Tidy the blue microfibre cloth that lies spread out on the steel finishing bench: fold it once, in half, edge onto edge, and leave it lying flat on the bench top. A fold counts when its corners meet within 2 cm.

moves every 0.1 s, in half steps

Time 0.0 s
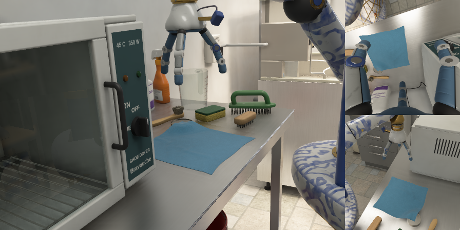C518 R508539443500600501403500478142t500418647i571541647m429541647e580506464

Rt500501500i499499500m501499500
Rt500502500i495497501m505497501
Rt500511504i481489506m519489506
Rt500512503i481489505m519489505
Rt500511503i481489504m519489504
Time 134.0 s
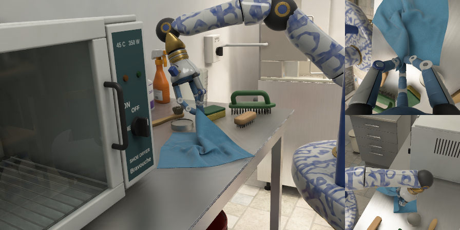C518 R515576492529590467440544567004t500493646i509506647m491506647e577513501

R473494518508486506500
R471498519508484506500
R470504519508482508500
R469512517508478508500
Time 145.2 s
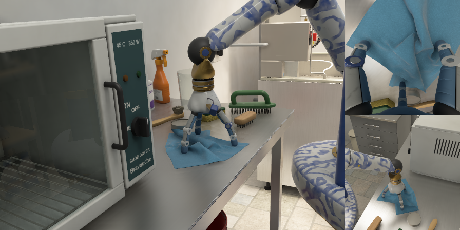C518 R519595476500600501405500532142t500419646i571541646m429541646e592498487

R524504490
R524504490t500500501
R524504490500500500500i497497501
R524504490
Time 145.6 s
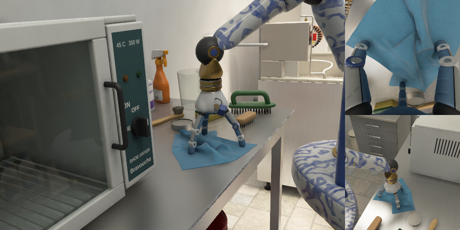C518 R524595474500600501405499532142t500418647i572542647m429541647e596496486

R524504490
R521506491m501499501
R519504492
R517504494i499498501
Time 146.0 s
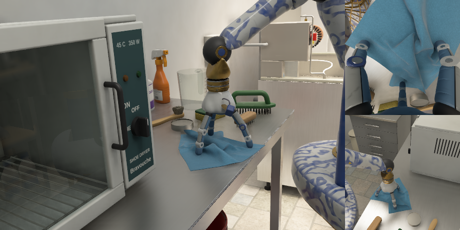C518 R529595472500600501405500532142t500418647i570541647m429541647e599494484

R513504495
Rt500502500
R504504499
hold
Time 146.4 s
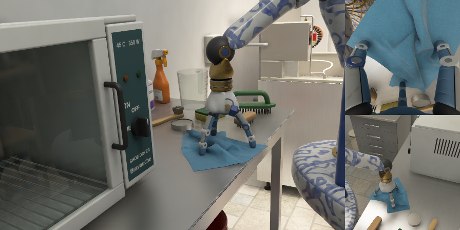C518 R530595471500600501405500532142t500418647i571540647m429541647e601494484

Ri499499500
hold
R500498500
R500494500
R502484500500502500500t500500501i500500501
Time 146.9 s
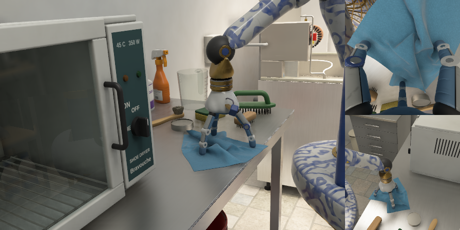C518 R530595471500600501405500532142t500419647i570540647m430540647e601494484

R504468499t500499500i501501500m500500499
R512456497500506502500
R523454493501510504500m499501499
R544464486501514506500
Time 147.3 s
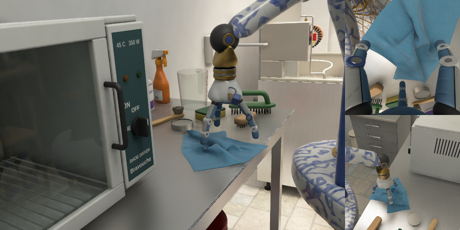C518 R533586471498600501407498537142t500418647i571541647m430540646e608491481

R567482480504518509500m499501500
R579496478507518513500
R579502476507516511500
R566508477504514509500
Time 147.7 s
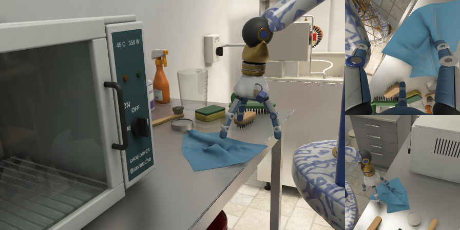C518 R548584466490599506413488548142t500418647i571541647m429541646e627488473

R555518479506510509500
R542526484506506507500
R532530487503504505500
R522524489503504505500
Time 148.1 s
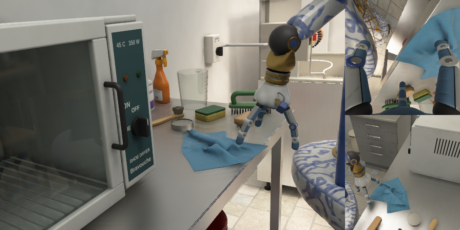C518 R558590462484598511417481552142t500418647i571541647m429541646e637488469

hold
hold
hold
R500500500t500501499i513508492m487507492
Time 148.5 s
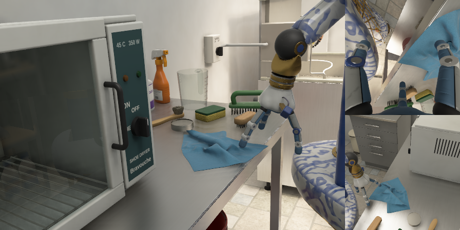C518 R559591462483598512418479553142t500418647i571541647m429541646e638488469

Rt500518505
Rt500528507
Rt500528506
Rt500528503
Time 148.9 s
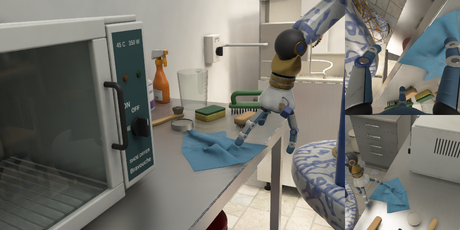C518 R559591461483598512418479553142t500443653i583548639m417548639e638488469

Rt500528500
Rt500528498
Rt500521497
Rt500514496
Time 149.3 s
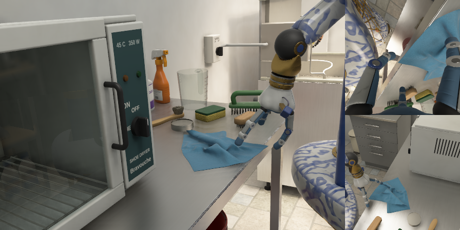C518 R559591461483598512418479553129t500476652i584548639m416548639e638488469

Rt500509497
Rt500507497
Rt500506496
Rt500505496
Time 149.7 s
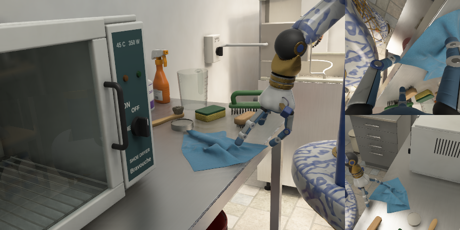C518 R559591461483598512418479553121t500487648i584548639m416548639e638488469

hold
hold
hold
Rt500499501
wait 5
R500510500501500504500
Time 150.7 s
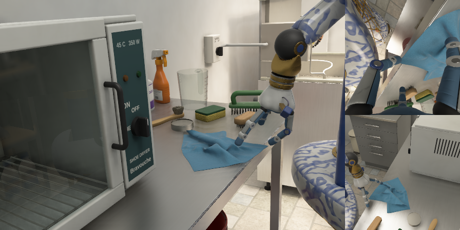C518 R559591461483598512418479553120t500489646i584548639m416548639e638488469

R500522498503500505500
R500528498504498507500
R500528500504498507500
R498526502504500507500
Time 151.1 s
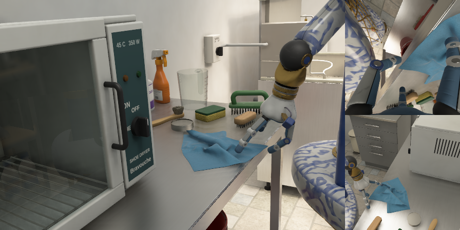C518 R559597461477596514419473552120t500489646i584548639m416548639e636488469

R493520504503502505500
R489512507501500504500
R488504509
R490498509500500500500
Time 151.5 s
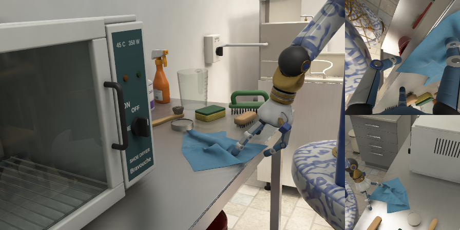C518 R556599463475596515419471552120t500489646i584548639m416548639e633488469

R491492506500500498500
R493488504497500495500
R497484503494500491500
R497484503494500493500
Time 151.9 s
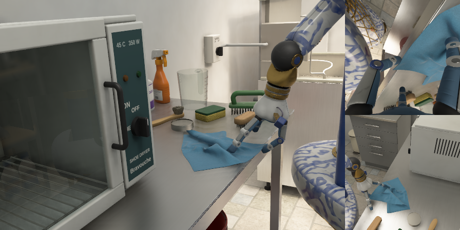C518 R555597464480597512418476552120t500489646i584548639m416548639e632488470

R497484503497500495500
R497486503
R495488503500500498500
R495492503500500498500
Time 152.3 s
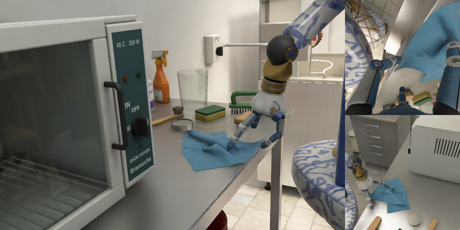C518 R554594464482598511418479553120t500489646i584548639m416548639e632488470

R495494503
hold
hold
hold
Ri488493507m512494507
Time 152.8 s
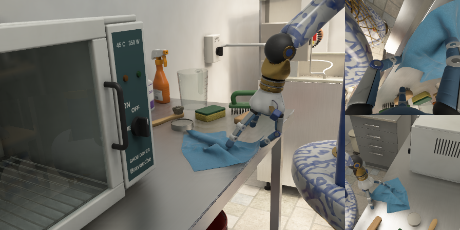C518 R554593465482598511418479553120t500489646i584548639m416548639e632488471

Rm515492508
Ri482490509m518490509
Ri481489507m519489507
Ri481489506m519489505
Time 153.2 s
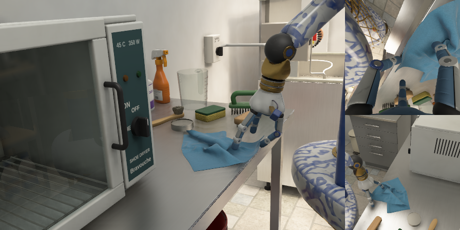C518 R554593465482598511418479553087t500489646i563536649m438536649e632488471

Rt500499500i481489504m519489504
Ri481489502m519489502
Ri481489501m519489500
Ri481489499m519489499
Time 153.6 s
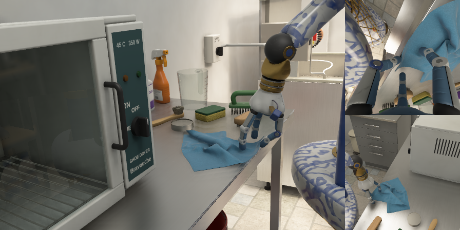C518 R554593465482598511418479553053t500488646i540523652m461523651e632488471

Ri481489498m519489498
Ri481489496m516490497
Ri483490496m515491497
Ri496498497m505497497
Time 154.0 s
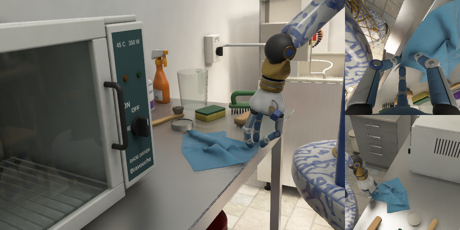C518 R554593465482598511418479553021t500488646i519511649m480511649e632488471

Ri491495498m510495498
hold
hold
Ri497498499
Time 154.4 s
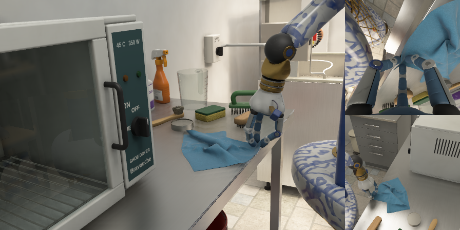C518 R554593465482598511418479553011t500488646i512507647m488507647e632488471

hold
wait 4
R498502502496500493500
R497504503493500489500
R497504503491500490500
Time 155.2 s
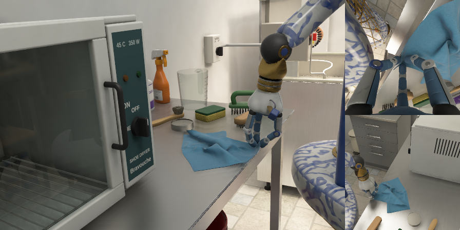C518 R553594465486599509417484553010t500488646i512507647m488507647e629488472

R498502500494500491500
hold
hold
hold
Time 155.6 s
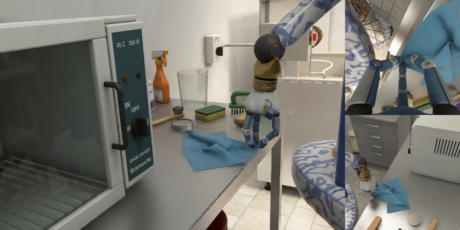C518 R553594465490599506416488553010t500488646i512507647m488507647e626488473

hold
Rt500506499i497498500m503498500
hold
hold
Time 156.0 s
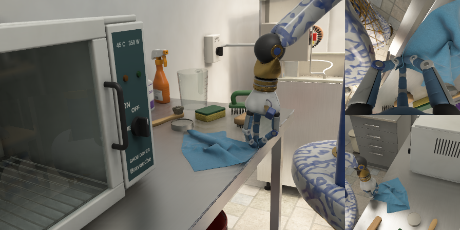C518 R553594465490599506416488553004t500492646i510506647m490506647e626488473

hold
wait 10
R496486499500494498500
R487474497498486498500
R482470494497480497500
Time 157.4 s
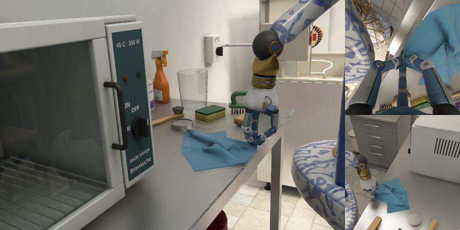C518 R552592464491599505414489549004t500492646i510506647m491506647e627488473

R480472494499476494500
R478476493499474494500
R478478493497474495500
R478478493497472495500
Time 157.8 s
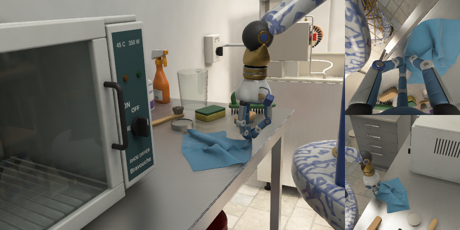C518 R547586463494600502406494532004t500492646i510506647m491506647e623488475

R478478493499470494500
R475480491499470494500
R475482489499470494500
R475482489501468494500
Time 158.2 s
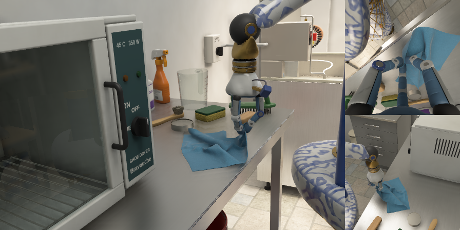C518 R543582461498600500401498513004t500492646i510506647m491506647e617489477

R477482489501468494500
R477486489500470492500
R477488489500470492500
R476488487501468494500
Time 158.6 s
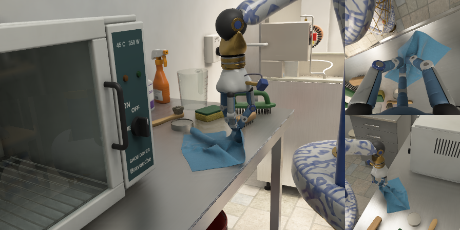C518 R537578459504600501401504487004t500492646i509506647m491506647e609491480

R476488487503468493500
R478492486503470493500
R478494486503470493500
R480494486503470493500
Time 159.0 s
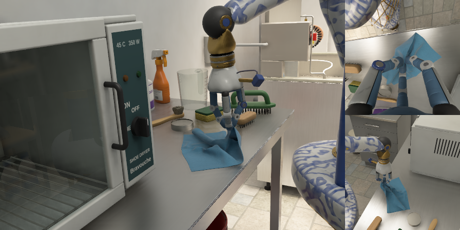C518 R532576456509600504407510464004t500492646i509506647m491506647e600494481

R480496486501472496500
R481498488503472495500
R483500488503472495500
R484502485503474495500
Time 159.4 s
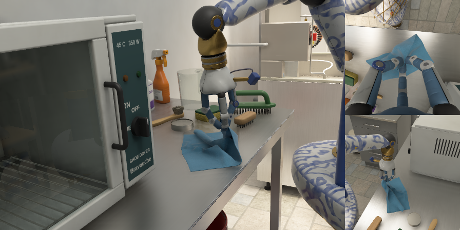C518 R528576453512599508418514445004t500492646i509506647m491506647e593497481

R485500487503476495500
R485500489503478497500
R490502490503480497500
R494502493502488498500
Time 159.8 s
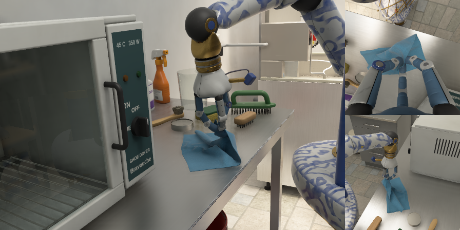C518 R525576451513598512427518434004t500492646i509506647m491506647e587500480

R497500497500496500500
hold
hold
hold
hold
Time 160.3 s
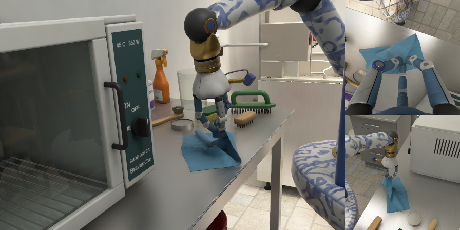C518 R525576450513598513430519431004t500492646i509506647m491506647e587501480

R494500493502492500500
R487500487502484500500
R481502482502480500500
R481502482502480500500
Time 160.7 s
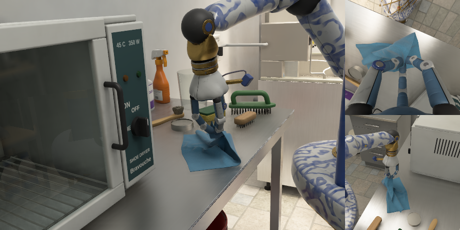C518 R522576448513598515437520425004t500492646i509506647m491506647e583503479

R479502480502480500500
R477504481502480500500
R479506482500480500500
R480510484500482500500
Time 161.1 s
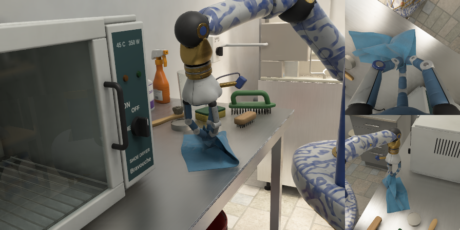C518 R517577444511598518449521416004t500492646i509506647m491506647e578507476

R482510486500484502500
R483510489500488502500
R492504494500492500500
R498502498
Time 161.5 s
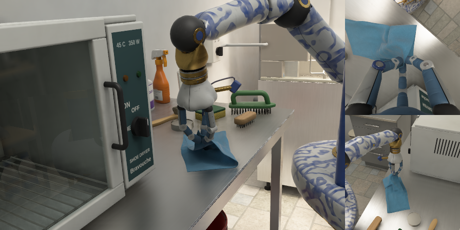C518 R514579442509598519457521412004t500492646i509506647m491506647e575509475

hold
hold
hold
R497506497500496500500
R492514494500492500500
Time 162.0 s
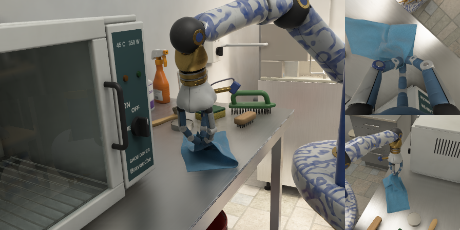C518 R513580441509598520459521411004t500492646i509506647m491506647e575510474

R490520492500490500500
R490522492500490500500
R490524490500488500500
R490524490500486500500
